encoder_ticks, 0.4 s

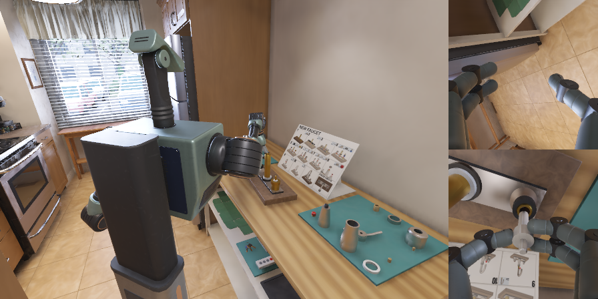R joints 59 -15 55 -14 -107 -51, 678 -122 989, 12 -8 -99, 52 85 0, 13, tips 0 -18 129, 12 12 130, -12 13 130. L joints -23 18 120 0 -54 21, 458 328 800, 69 13 -72, -71 -8 -70, 60, tips 0 39 145, 12 -38 147, -12 -38 146. Torso joints 708. Base. Camera -434 -426 1498, 84 40 -37, 42 -91 -5
2715,1882,2670,1890,827,1465,13,0,-18,129,12,12,130,-12,13,130,1792,2257,3410,2052,1431,2291,60,0,39,145,12,-38,147,-12,-38,146,708,0,0,2048

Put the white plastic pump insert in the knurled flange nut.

2728,1877,2633,1880,838,1471,0,0,-14,127,12,9,129,-12,8,128,1792,2257,3410,2052,1431,2290,60,0,39,145,12,-38,147,-12,-38,146,708,0,0,2048
